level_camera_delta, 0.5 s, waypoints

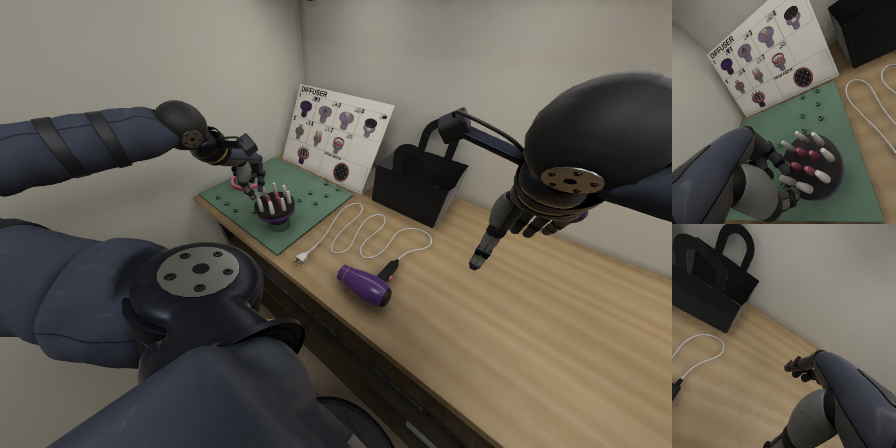R 241 258 227, 0 100 0, 76 0 65, 96, tips 15 -12 123, 21 106 124, 4 106 125, -13 107 122, -28 104 102. L -200 335 462, 1 100 0, -30 0 -95, 8, tips 15 -30 125, 16 -63 125, 6 -43 74, -10 -41 64, -22 -39 58. Base. Head 49 44. Camera 493, 0 70 71, 100 0 0

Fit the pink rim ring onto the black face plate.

R500500500 L474485543500505500501t501500500i500500500m500500500r500501502l500500501 B500500500
